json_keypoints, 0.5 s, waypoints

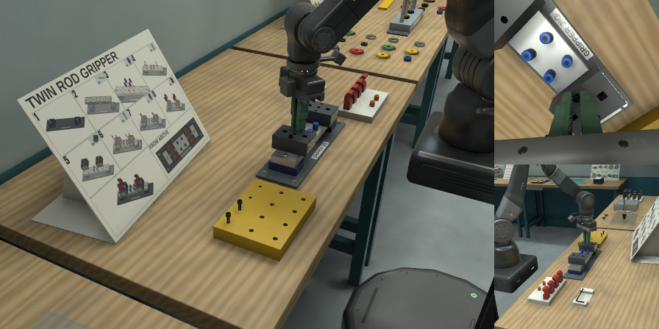R 411 231 97, 0 1 -100, -82 57 0, 9. Base. Camera 53 1173 616, 39 -75 -53, -88 -47 1
{"arm": {"points": [410.7, 230.2, 216.6, 422.4, 222.7, 96.5, 398.7, 239.1, 96.7]}, "base": [0.0, 0.0, 0.000]}

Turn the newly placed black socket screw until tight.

{"arm": {"points": [411.3, 230.0, 217.3, 429.5, 218.6, 97.2, 392.5, 242.2, 97.4]}, "base": [0.0, -0.2, 0.000]}
